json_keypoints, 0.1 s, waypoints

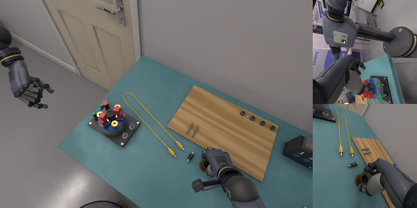R 468 -426 28, 0 0 -100, 97 26 0, 30, tips 15 25 124, 21 69 125, 4 70 126, -13 67 122, -28 69 109. L 523 175 183, 12 -56 -82, 98 20 0, 29, tips 15 -16 124, 15 -78 125, 6 -43 74, -10 -40 66, -21 -39 60. Camera 283 -260 703, 51 10 -86, 23 -97 2
{"right": {"points": [467.8, -425.8, 148.4, 443.6, -431.9, 28.4, 491.7, -419.1, 28.4], "thumb": [15.0, 24.6, 124.5], "index": [20.9, 69.2, 125.4], "middle": [3.7, 69.7, 125.7], "ring": [-12.7, 67.5, 121.8], "little": [-27.7, 69.5, 109.1]}, "left": {"points": [508.8, 242.2, 281.6, 547.1, 180.0, 183.2, 498.6, 170.1, 183.1], "thumb": [14.8, -16.1, 123.8], "index": [14.8, -77.9, 125.2], "middle": [6.5, -43.3, 74.5], "ring": [-9.9, -40.4, 66.2], "little": [-21.4, -38.7, 59.8]}}

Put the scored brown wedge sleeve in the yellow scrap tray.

{"right": {"points": [467.8, -425.9, 148.6, 451.2, -430.0, 28.7, 483.2, -421.4, 28.5], "thumb": [16.5, 38.5, 120.8], "index": [20.9, 64.6, 123.9], "middle": [3.7, 67.2, 124.3], "ring": [-12.8, 66.9, 121.8], "little": [-27.5, 69.3, 109.0]}, "left": {"points": [508.9, 242.0, 281.9, 547.2, 179.8, 183.5, 498.6, 169.8, 183.4], "thumb": [14.8, -15.9, 123.8], "middle": [6.4, -43.5, 73.9], "ring": [-10.0, -40.5, 65.6], "little": [-21.2, -38.7, 59.8]}}
